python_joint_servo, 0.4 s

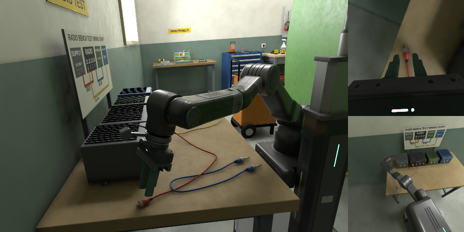R joints -128 65 21 -4 75 11, -374 686 50, -16 31 -94, 89 45 0, 28. Torso joints 326. Base. Camera -857 632 414, 94 -6 -33, -9 -99 -6
arm.servo_j([-2.232, 1.126, 0.358, -0.065, 1.308, 0.199])
arm.gripper.move(0.028)
torso.move(0.326)
base.move(0.000, 0.000, 0.000)

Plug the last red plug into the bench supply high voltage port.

arm.servo_j([-2.236, 1.135, 0.371, -0.081, 1.293, 0.241])
